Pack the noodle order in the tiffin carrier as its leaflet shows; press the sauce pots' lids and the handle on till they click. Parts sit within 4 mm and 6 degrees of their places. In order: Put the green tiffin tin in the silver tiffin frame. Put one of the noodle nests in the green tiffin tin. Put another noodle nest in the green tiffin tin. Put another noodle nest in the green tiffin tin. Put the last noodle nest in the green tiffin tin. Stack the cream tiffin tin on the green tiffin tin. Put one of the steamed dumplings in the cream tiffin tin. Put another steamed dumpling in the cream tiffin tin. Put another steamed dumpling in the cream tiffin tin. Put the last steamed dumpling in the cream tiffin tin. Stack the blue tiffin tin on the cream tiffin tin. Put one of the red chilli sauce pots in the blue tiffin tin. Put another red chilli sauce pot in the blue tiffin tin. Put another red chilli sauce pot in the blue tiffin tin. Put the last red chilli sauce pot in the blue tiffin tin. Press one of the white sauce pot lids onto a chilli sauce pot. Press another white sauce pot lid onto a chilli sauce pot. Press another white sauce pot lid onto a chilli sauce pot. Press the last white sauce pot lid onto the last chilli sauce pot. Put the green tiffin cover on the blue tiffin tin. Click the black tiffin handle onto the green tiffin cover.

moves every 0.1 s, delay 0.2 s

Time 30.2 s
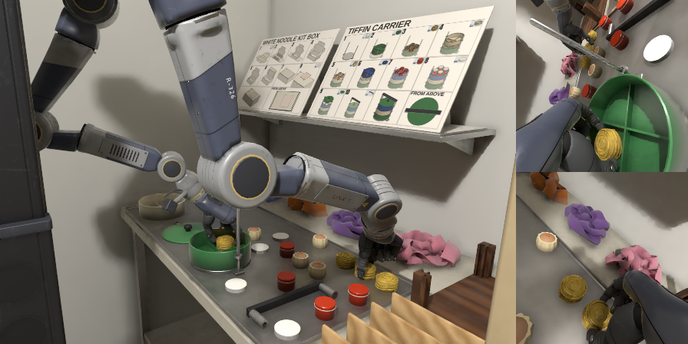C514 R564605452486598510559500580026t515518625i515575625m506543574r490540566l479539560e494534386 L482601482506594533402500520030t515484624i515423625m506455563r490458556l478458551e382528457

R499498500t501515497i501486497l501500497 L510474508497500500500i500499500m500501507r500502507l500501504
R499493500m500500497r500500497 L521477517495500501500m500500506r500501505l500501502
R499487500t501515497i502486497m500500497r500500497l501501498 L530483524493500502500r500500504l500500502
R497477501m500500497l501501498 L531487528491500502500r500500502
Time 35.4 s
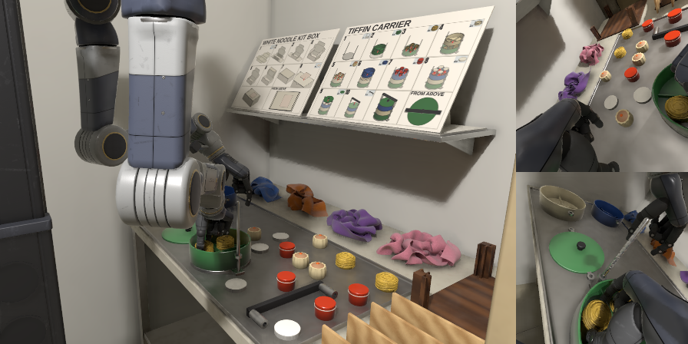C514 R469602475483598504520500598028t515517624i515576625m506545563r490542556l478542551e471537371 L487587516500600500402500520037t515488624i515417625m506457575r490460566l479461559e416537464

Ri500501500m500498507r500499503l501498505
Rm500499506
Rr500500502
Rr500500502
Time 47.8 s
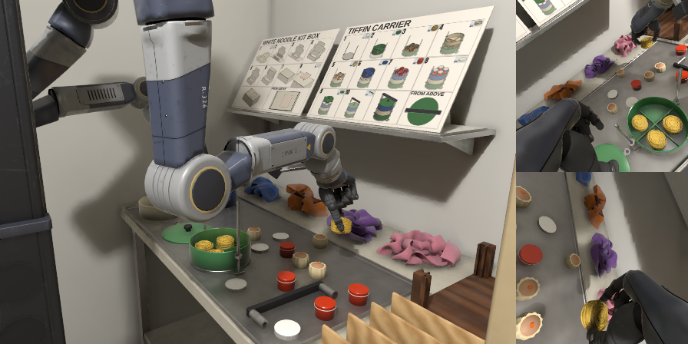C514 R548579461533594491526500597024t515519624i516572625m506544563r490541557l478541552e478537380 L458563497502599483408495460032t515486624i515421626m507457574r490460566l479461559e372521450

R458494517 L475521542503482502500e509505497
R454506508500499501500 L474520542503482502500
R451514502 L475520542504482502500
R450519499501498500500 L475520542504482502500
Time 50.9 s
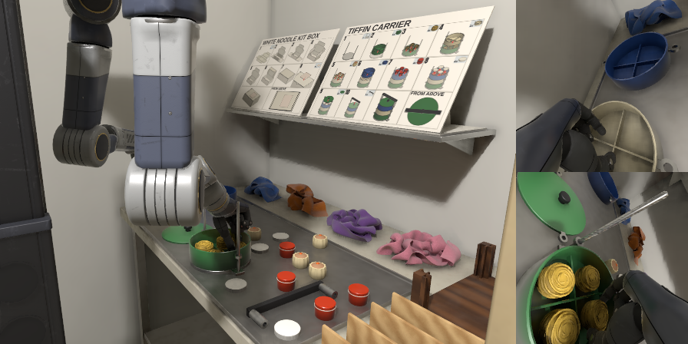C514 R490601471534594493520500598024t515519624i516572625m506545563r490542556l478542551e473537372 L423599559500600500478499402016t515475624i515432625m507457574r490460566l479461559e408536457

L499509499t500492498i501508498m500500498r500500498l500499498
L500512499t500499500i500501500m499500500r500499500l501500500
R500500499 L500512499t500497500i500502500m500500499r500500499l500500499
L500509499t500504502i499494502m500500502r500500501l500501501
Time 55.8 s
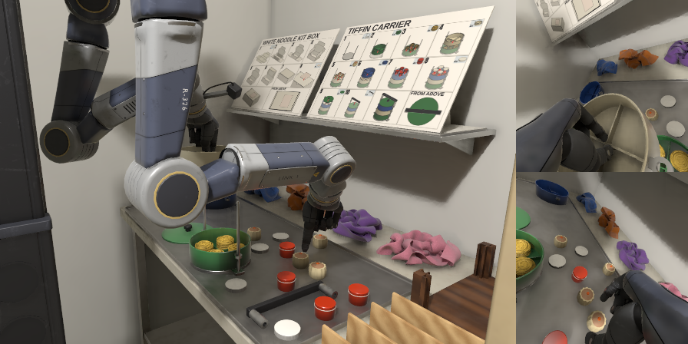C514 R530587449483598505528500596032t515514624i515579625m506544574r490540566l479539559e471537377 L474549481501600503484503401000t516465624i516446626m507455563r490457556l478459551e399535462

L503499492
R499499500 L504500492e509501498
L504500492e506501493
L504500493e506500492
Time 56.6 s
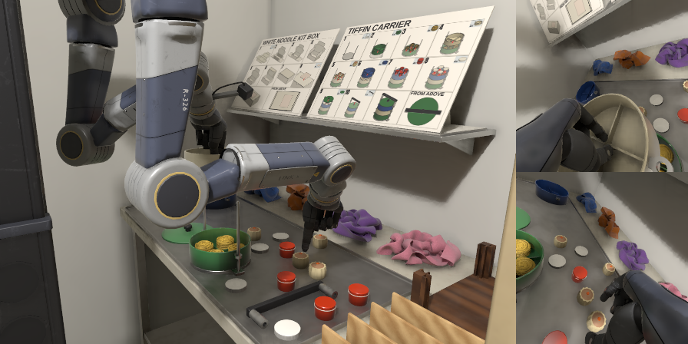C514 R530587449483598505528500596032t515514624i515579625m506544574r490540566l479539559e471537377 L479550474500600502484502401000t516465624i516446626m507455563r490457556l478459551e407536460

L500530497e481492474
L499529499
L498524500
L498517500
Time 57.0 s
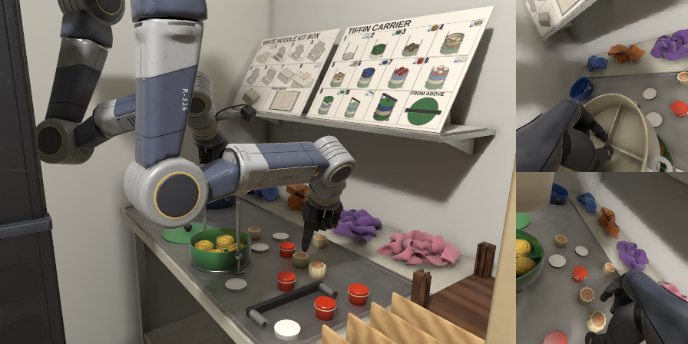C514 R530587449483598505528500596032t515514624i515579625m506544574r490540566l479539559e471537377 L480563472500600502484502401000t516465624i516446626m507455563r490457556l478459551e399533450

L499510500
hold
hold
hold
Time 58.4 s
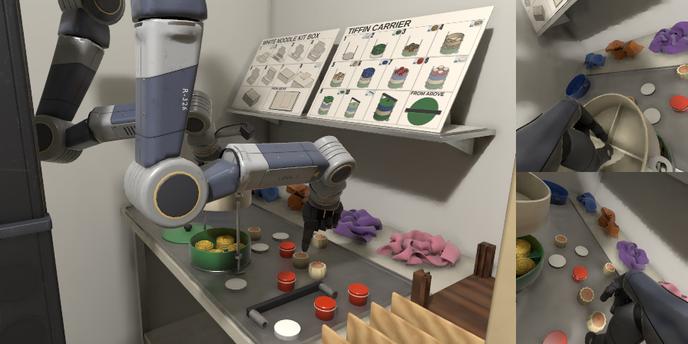C514 R530587449483598505528500596032t515514624i515579625m506544574r490540566l479539559e471537377 L480568473500600504484504401000t516465624i516446626m507455563r490457556l478459551e397532448

L498501500503501500500
R499500500 L498503500502501499500
L499505500
L499505500501500500500
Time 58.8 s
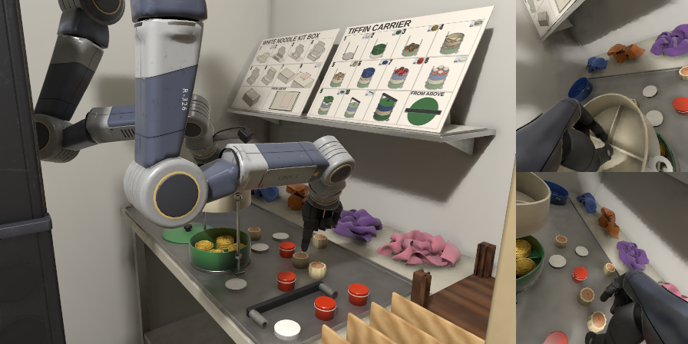C514 R530587449483598505528500596032t515514624i515579625m506544574r490540566l479539559e471537377 L479569473501600508483508402000t516465624i516446626m507455563r490457556l478459551e396532448

L499504500
hold
hold
hold
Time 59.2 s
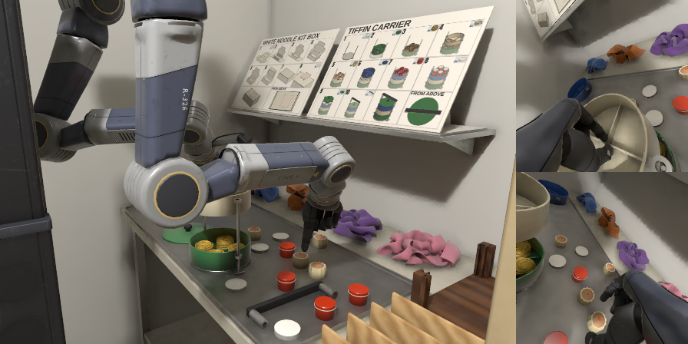C514 R530587449483598505528500596032t515514624i515579625m506544574r490540566l479539559e471537377 L479571474502600510482510402000t516465624i516446626m507455563r490457556l478459551e395532447

L499502499
L499506499501500501500
L499514500
L500522500501500501500
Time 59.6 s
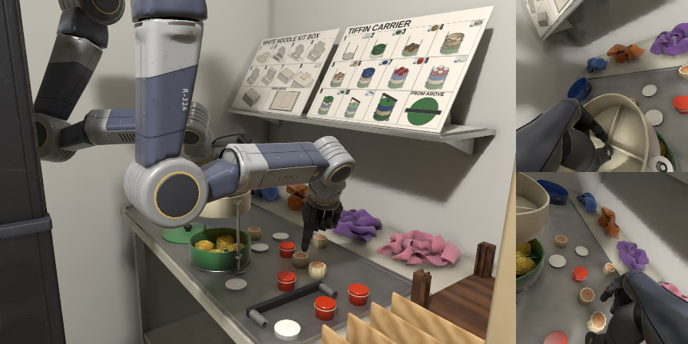C514 R530587449483598505528500596032t515514624i515579625m506544574r490540566l479539559e471537377 L479572473501600510482510402000t516465624i516446626m507455563r490457556l478459551e395532447

L500528499
L499529500
L498526499
L499522499
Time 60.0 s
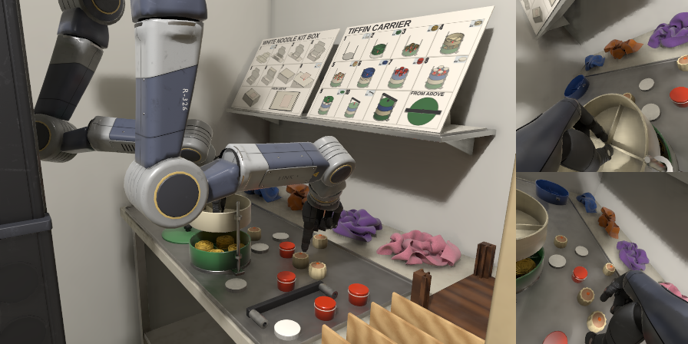C514 R530587449483598505528500596032t515514624i515579625m506544574r490540566l479539559e471537377 L479582474500599511482511402000t516465624i516446626m507455563r490457556l478459551e396532448

L499514500
L499506500
hold
hold
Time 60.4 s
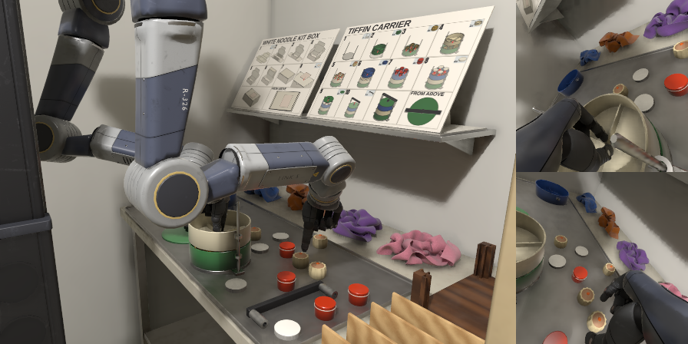C514 R530587449483598505528500596032t515514624i515579625m506544574r490540566l479539559e471537377 L479592474500599511482511402000t516465624i516446626m507455563r490457556l478459551e396532449

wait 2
Rt500499500i500502500 L499500500t501492498i502509497
Lt500497499i500503499
Lt500501500i500499500
Lt500502500i500498500
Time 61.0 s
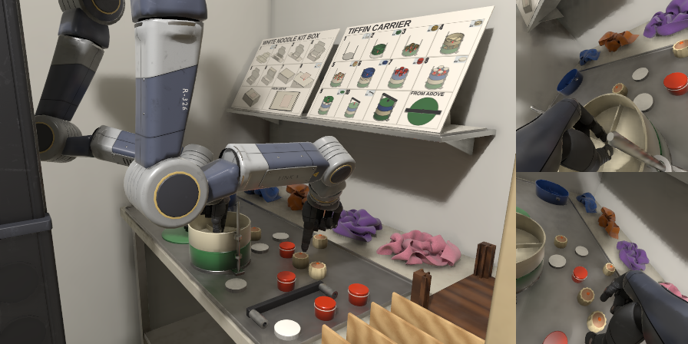C514 R530587449483598505528500596033t515514624i515580625m506544574r490540566l479539559e471537377 L479592474500599511482511402000t516465624i517446626m507455563r490457556l478459551e396532449

Lt500503500i500497500
Lt500504500i499496500
L499500499t500511500i499488499m500500502r500501502l500501501
Lt500512500i499490499m500501507r500502506l501502506
Lt499511500m500501505r500500505
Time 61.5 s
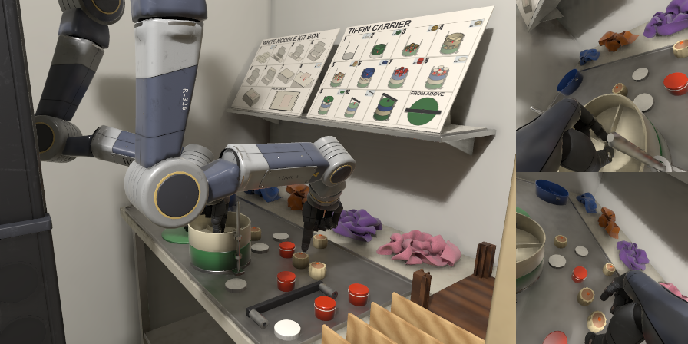C514 R530587449483598505528500596034t515513624i515581625m506544574r490540566l479539559e471537377 L479592474500599511482511402006t516469624i516441626m507455563r490457556l478459551e396532449

Lt499508500r500501503l500501502
Lm500501504r500500502l500500502
Lt500504501r500500502
Lr500500502
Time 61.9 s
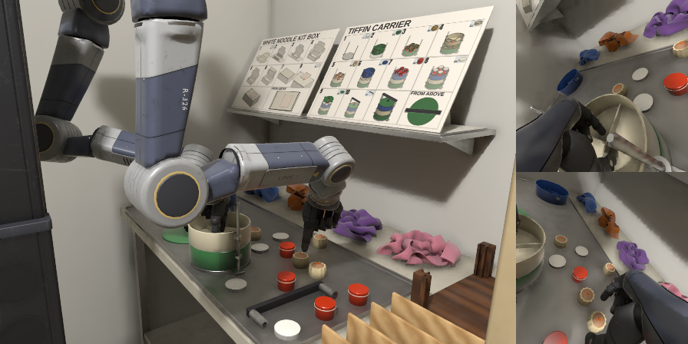C514 R530587449483598505528500596034t515513624i515581625m506544574r490540566l479539559e471537377 L479592474500599511482511402019t515478623i515432625m507457569r490459562l479461557e396532449

Li500501500m500500502r500500502l500500502
Lt500502501m499499502
L499495500t500501501r500500502
L500487501500501500500r500501501
L503477509500504500500t500496500l501500500
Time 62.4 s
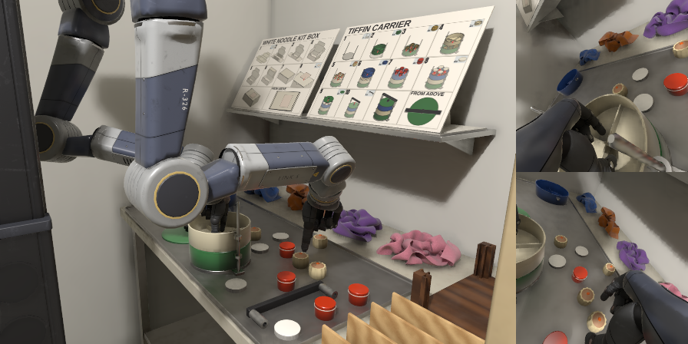C514 R530587449483598505528500596034t515513624i515581625m506544574r490540566l479539559e471537377 L479592474500599511482511402019t515479624i515432625m507457573r490459565l478461559e396532449

R499500501 L507471518499508500500t500493499
R498503506 L513471530498512500500
R498507514 L517475539498516501500t500496500
R498512526 L519477543498518501500
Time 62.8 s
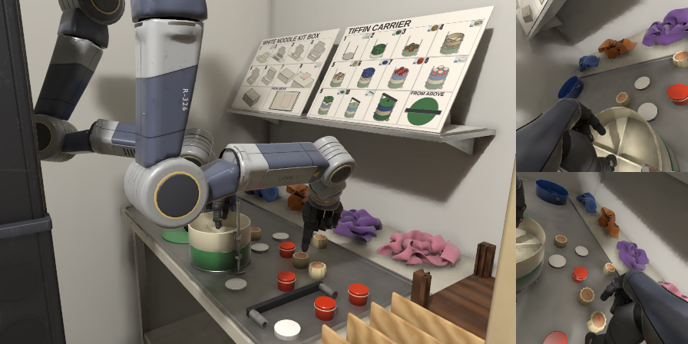C514 R530587449483598505528500596034t515513624i515581625m506544574r490540566l479539559e471537377 L481583478500600510476510403018t515477625i515432625m506457574r490460566l479461559e395532448

R497516534 L519481544498518500500
R497514528 L519491544498518500500
R497509518 L519503543498519501500
R498504508 L519514542498519501500
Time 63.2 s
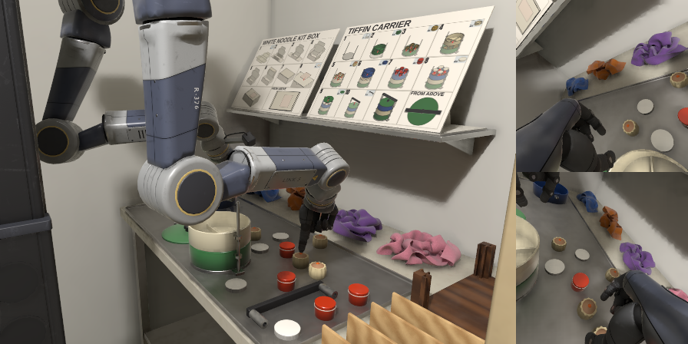C514 R529592460483598505528500596034t515513624i515581625m506544574r490540566l479539559e476537380 L490573496501600506452506413014t515474625i515432625m506457574r490460566l479461559e400534452

L518521541498518500500
L517524540498517500500
L515523537499516500500
L511518528499512500500
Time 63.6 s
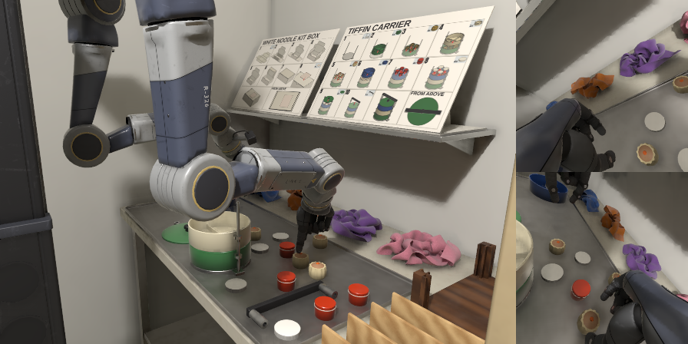C514 R529595464483598505528500596034t515513624i515581625m506544574r490540566l479539559e479537381 L499578515500600502429502430014t515473625i515432625m506457574r490460566l479461559e409537461

L507512517499508500500
L502506507
hold
hold
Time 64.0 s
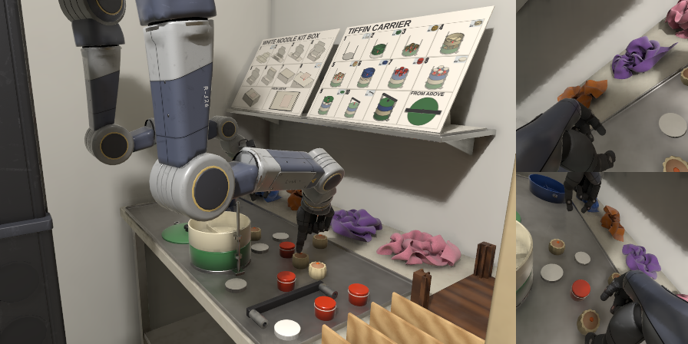C514 R529595465483598505528500596034t515513624i515581625m506544574r490540566l479539559e479537381 L504586528500600500417500444014t515473625i515432625m506457574r490460566l479461559e417537471

hold
hold
hold
L500500499
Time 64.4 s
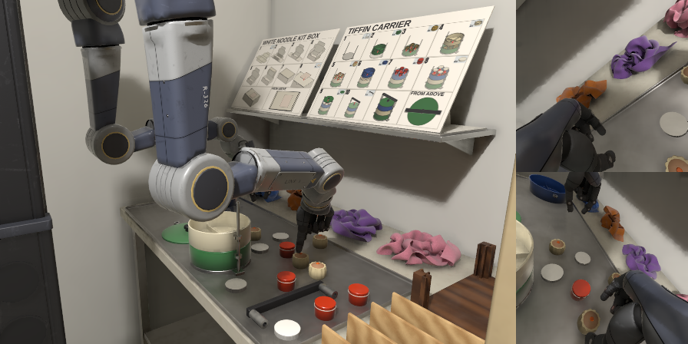C514 R529595464483598505528500596034t515513624i515581625m506544574r490540566l479539559e479537381 L504587528500600500417500445014t515473625i515432625m506457574r490460566l479461559e417537472

L500500498
hold
hold
hold
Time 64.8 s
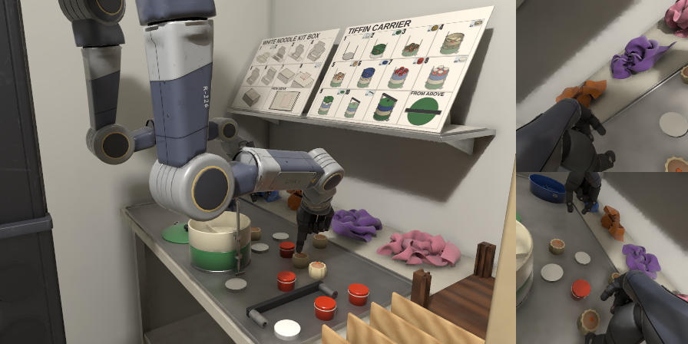C514 R529595464483598505528500596034t515513624i515581625m506544574r490540566l479539559e479537381 L504587528500600500417500445014t515473625i515432625m506457574r490460566l479461559e417537472

R499505500
R499510500
R499515500
R499519499
R499517499
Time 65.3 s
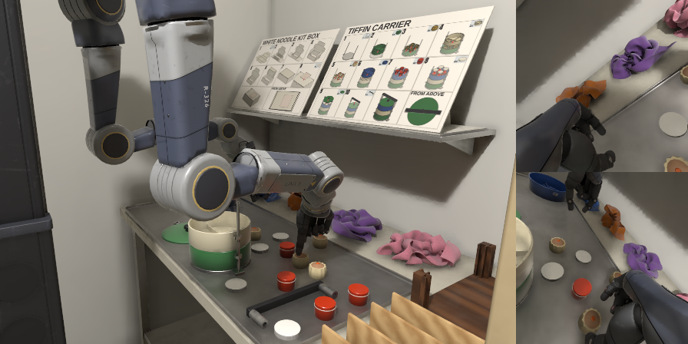C514 R529597465483598505528500596034t515513624i515581625m506544574r490540566l479539559e479537382 L504587528500600500417500445014t515473625i515432625m506457574r490460566l479461559e417537472

R499511499
hold
hold
hold
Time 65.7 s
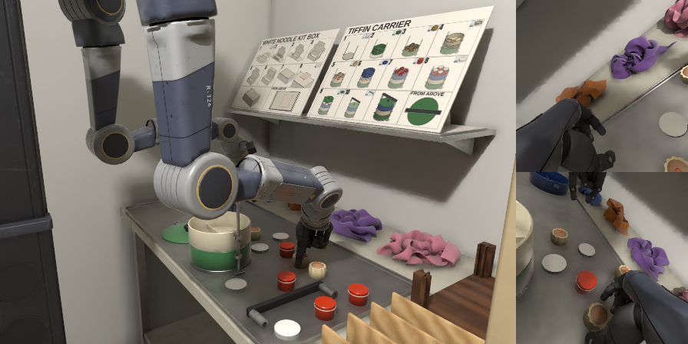C514 R529604465483598505528500596034t515513624i515581625m506544574r490540566l479539559e480537382 L504587528500600500417500445014t515473625i515432625m506457574r490460566l479461559e417537472

R499500499t500505500i500495500
R500501499
Rt500505500i500495500
R500500500t500504500i500495500
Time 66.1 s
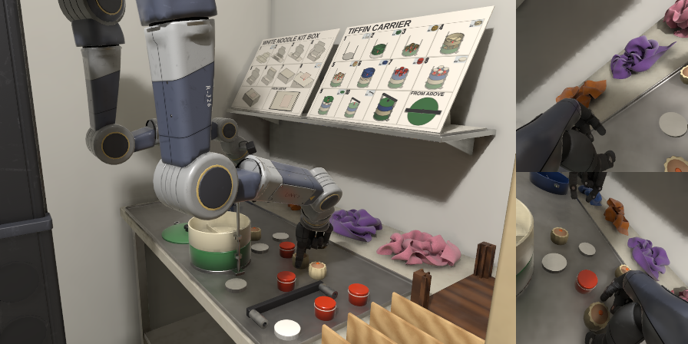C514 R529605464483598505528500596030t515515624i515578625m506544574r490540566l479539559e480537382 L504587528500600500417500445014t515473625i515432625m506457574r490460566l479461559e417537472

Rt500504500i500495500
Rt500504500i500495500
Rt500504500i500495500
Rt500499500i500498500
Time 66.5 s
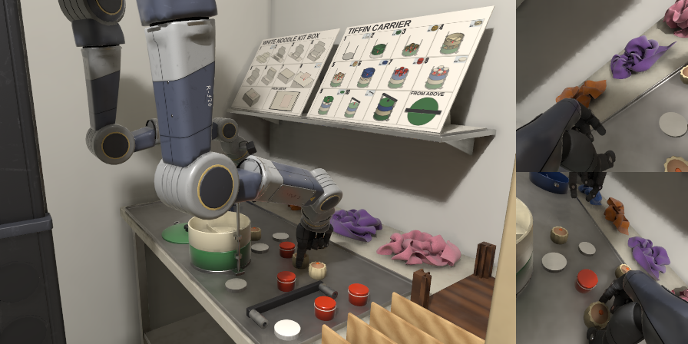C514 R529605465483598505528500596022t515521624i515572625m506544574r490540566l479539559e480537382 L504587528500600500417500445014t515473625i515432625m506457574r490460566l479461559e417537472

Rt500505499i500495499m500500499
Rt501510498i501490498m500500497r500500497l500500498
Rt501515497i502487497
R499498499i502487497m500500497r500500497l501500497
R498494499t501515497i502486497m500500497r500500497
R496488500m500500497r500500497l501501497
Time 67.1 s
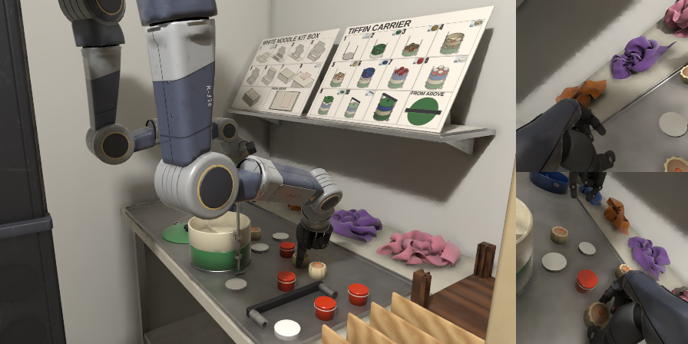C514 R529605465483598505528500596019t515522624i515570625m507544572r490540564l479539558e480537382 L504587528500600500417500445014t515473625i515432625m506457574r490460566l479461559e417537472

R490477501m500500497r500500497
R484467502500499500500m500500497r500500497l500500498
R478462503m500500497l500500498
R473461504500498500500m500500497r500501497l500500498
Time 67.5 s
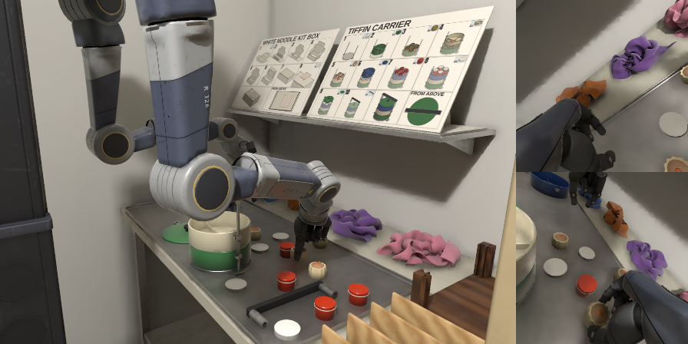C514 R527599465483598505528500596019t515523624i516570626m507544568r490540560l479540555e478537381 L505587528500600500417500445014t515473625i515432625m506457574r490460566l479461559e417537472

R468465505
R465471506500498500500i501486496m500501498l500501499
R459481507m500501498r499501499
R454489507499498501500
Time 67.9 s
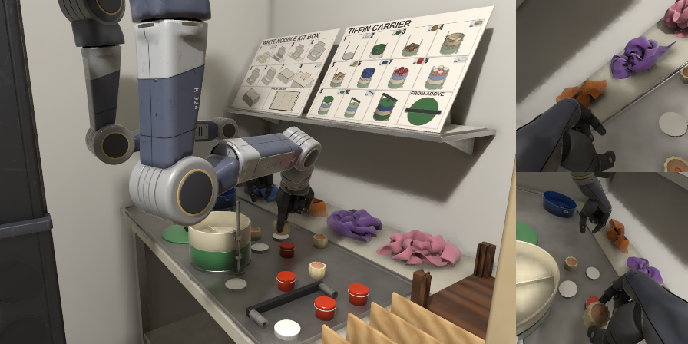C514 R515583467484599505526499596019t515523624i516570626m507544564r491541557l479540552e473537377 L504587528500600500417500445014t515473625i515432625m506457574r490460566l479461559e417537472

R452493508
R451494508500498500500r500501499l500501499
R450495508
R452495508501498500500
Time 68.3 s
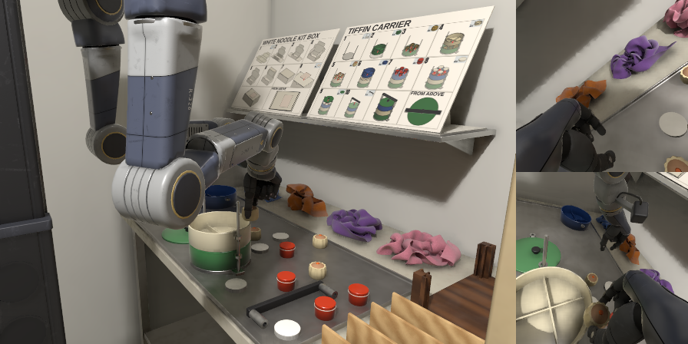C514 R496577470483599504524500597019t515522624i515569625m507545563r490542557l479541552e470537372 L504587528500600500417500445014t515473625i515432625m506457574r490460566l479461559e417537472

R458500506
R467505505500499501500
R479508503500499501500
R490508501
